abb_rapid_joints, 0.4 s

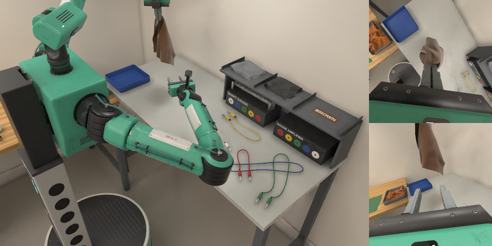R joints 71 62 -80 128 117 -7 -37, 517 -71 1113, 35 93 -9, 94 -35 -2, 43. L joints 132 24 -102 86 112 -104 102, 583 130 1324, 19 20 -96, 71 -71 -1, 2. Torso joints 642. Base. Camera -242 -1069 1891, 49 60 -64, 77 -63 0
T_ROB_R: MoveAbsJ [71.2,61.6,-80.1,127.6,116.9,-6.9,-37.3], vmax, fine, tool0;
T_ROB_R: g_MoveTo 43.2;
T_ROB_L: MoveAbsJ [132.5,24.5,-101.5,85.7,112.1,-104.0,102.3], vmax, fine, tool0;
T_ROB_L: g_MoveTo 2.0;
Set_torso [641.6];
Set_base [0.0,0.0,0.0];

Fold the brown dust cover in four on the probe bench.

T_ROB_L: MoveAbsJ [132.5,24.5,-101.5,85.7,112.1,-104.0,102.4], vmax, fine, tool0;
T_ROB_L: g_MoveTo 0.0;
Set_base [0.0,0.1,0.0];
